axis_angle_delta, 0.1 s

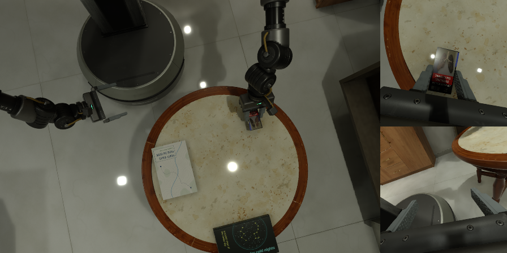R 331 -58 479, -16 91 -37, 98 11 -16, 110. L 523 433 511, 46 0 -89, 0 -100 0, 45. Camera 604 156 1492, -10 3 -99, 24 97 1

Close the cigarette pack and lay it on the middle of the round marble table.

right position: 0.0 0.0 0.0; rotation: 0.20 0.98 0.04 0.1
left position: 3.5 -3.2 0.4; rotation: 0.75 0.55 0.37 0.2; gripper: 4.3
